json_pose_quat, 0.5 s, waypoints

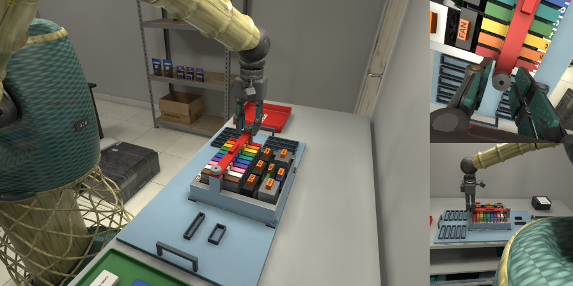R 700 101 1014, 0 -1 -100, -99 17 0, 36. Base. Camera 784 -605 1372, -22 83 -51, 97 25 -1
{"arm": {"position": [0.700, 0.101, 1.014], "rotation": [0.002, 0.646, -0.763, 0.005], "gripper": 0.036}, "base": [0.000, 0.000, 0.000]}

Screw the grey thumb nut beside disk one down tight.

{"arm": {"rotation": [0.001, 0.845, -0.534, 0.005]}}
